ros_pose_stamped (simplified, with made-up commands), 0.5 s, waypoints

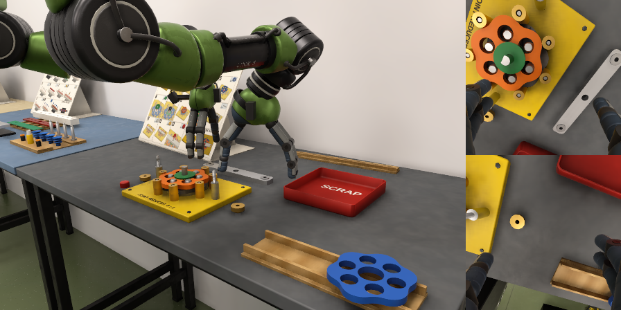R 435 -196 962, 0 1 -100, 42 -91 -1, 123, tips 0 -71 146, 12 69 146, -12 69 147. L 502 13 961, 0 0 -100, 91 42 0, 123, tips 0 71 146, 12 -70 146, -12 -69 146. Base. Camera -124 -647 1202, 71 65 -29, 67 -74 -4
right_pose: {position: {x: 0.4350, y: -0.1956, z: 0.9615}, orientation: {x: -0.976, y: -0.217, z: 0.000, w: 0.003}}
right_gripper: {position: 0.1229}
right_thumb: {thumb_x: 0.0000, thumb_y: -0.0708, thumb_z: 0.1456}
right_index: {index_x: 0.0115, index_y: 0.0691, index_z: 0.1465}
right_middle: {middle_x: -0.0115, middle_y: 0.0692, middle_z: 0.1466}
left_pose: {position: {x: 0.5024, y: 0.0128, z: 0.9611}, orientation: {x: 0.539, y: 0.843, z: 0.000, w: 0.002}}
left_gripper: {position: 0.1230}
left_thumb: {thumb_x: 0.0000, thumb_y: 0.0707, thumb_z: 0.1457}
left_index: {index_x: 0.0115, index_y: -0.0698, index_z: 0.1464}
left_middle: {middle_x: -0.0115, middle_y: -0.0691, middle_z: 0.1465}
base: {forward: 0.0000, left: 0.0000, turn_left: 0.000}

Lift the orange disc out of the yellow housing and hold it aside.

right_pose: {position: {x: 0.4351, y: -0.1955, z: 0.9615}, orientation: {x: -0.976, y: -0.217, z: -0.001, w: 0.003}}
right_gripper: {position: 0.1226}
right_thumb: {thumb_x: 0.0000, thumb_y: -0.0703, thumb_z: 0.1455}
right_index: {index_x: 0.0115, index_y: 0.0697, index_z: 0.1462}
right_middle: {middle_x: -0.0115, middle_y: 0.0698, middle_z: 0.1463}
left_pose: {position: {x: 0.4429, y: 0.0103, z: 0.9503}, orientation: {x: 0.430, y: 0.903, z: 0.000, w: -0.002}}
left_gripper: {position: 0.1231}
left_thumb: {thumb_x: 0.0000, thumb_y: 0.0706, thumb_z: 0.1458}
left_index: {index_x: 0.0115, index_y: -0.0697, index_z: 0.1465}
left_middle: {middle_x: -0.0115, middle_y: -0.0687, middle_z: 0.1471}
